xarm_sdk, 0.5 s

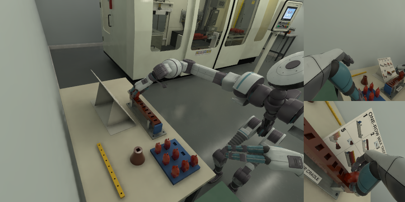R 706 -641 134, 0 -49 -87, 100 -3 2, 35, tips 19 31 152, 34 87 154, 8 86 154. L 709 104 322, 8 -76 -65, -89 24 -39, 119, tips 21 14 152, 30 -130 154, 6 -130 154. Base. Camera 1212 187 769, -50 -64 -58, -82 56 9
right.set_servo_cartesian([706.0, -641.2, 134.1, 178.7, 29.1, 87.4])
right.set_gripper_position(251)
right.move_thumb(19.3, 30.7, 152.4)
right.move_index(34.3, 86.5, 154.2)
right.move_middle(8.0, 85.9, 153.8)
left.set_servo_cartesian([709.0, 103.6, 322.0, -149.0, -40.8, -126.7])
left.set_gripper_position(850)
left.move_thumb(21.4, 13.5, 151.9)
left.move_index(29.9, -129.6, 153.6)
left.move_middle(5.8, -130.1, 154.5)
base.move(0.0, 0.0, 0.0)

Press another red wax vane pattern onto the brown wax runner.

right.set_servo_cartesian([707.1, -641.2, 139.1, 179.7, 29.1, 88.0])
right.set_gripper_position(145)
right.move_thumb(24.6, 66.3, 140.5)
right.move_index(32.0, 69.3, 150.0)
right.move_middle(8.2, 67.8, 147.6)
left.set_servo_cartesian([710.5, 102.4, 321.6, -149.1, -40.8, -126.7])
base.move(0.1, -0.2, 0.0)
